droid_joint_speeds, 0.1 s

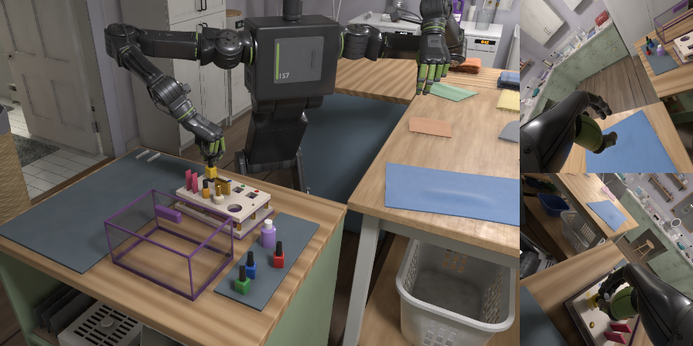R joints 49 101 -63 125 119 -50 -55, 304 -328 133, -1 -1 -100, 40 92 -1, 6, tips 15 34 124, 24 55 125, 6 56 126, -10 43 57, -22 41 52. L joints 77 68 -41 124 88 -91 29, 400 249 325, 1 0 -100, -91 42 -1, 32, tips 15 -23 124, 24 -70 125, 7 -70 125, -10 -41 66, -21 -39 60. Torso joints 471. Base. Camera 1366 -479 698, -83 23 -50, 26 96 1

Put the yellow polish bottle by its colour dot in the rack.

[0.01, -0.04, -0.01, -0.05, 0.07, -0.03, -0.08, 1.00, 0.000, 0.000, 0.000, 0.000, 0.000, 0.000, 0.000, 0.000, 0.000, 0.000, 0.000, 0.000, 0.000, 0.000, 0.000, 0.00, 0.00, 0.00, 0.00, 0.00, 0.00, 0.00, 0.66, 0.000, 0.000, 0.000, 0.000, 0.000, 0.000, 0.000, 0.000, 0.000, 0.000, 0.000, 0.000, 0.000, 0.000, 0.000, 0.000, 0.000, 0.000, 0.00]
